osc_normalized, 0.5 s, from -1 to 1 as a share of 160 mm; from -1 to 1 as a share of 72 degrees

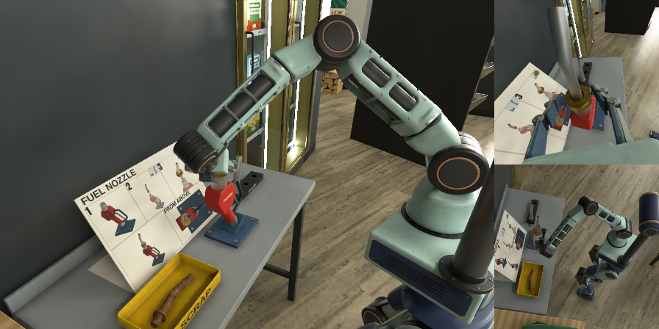R 521 278 282, 60 -56 -57, -68 -73 0, 73. Camera -152 719 720, 68 -56 -47, -64 -77 0

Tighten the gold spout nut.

[-0.005, -0.043, 0.000, 0.001, -0.003, 0.696, -0.05]
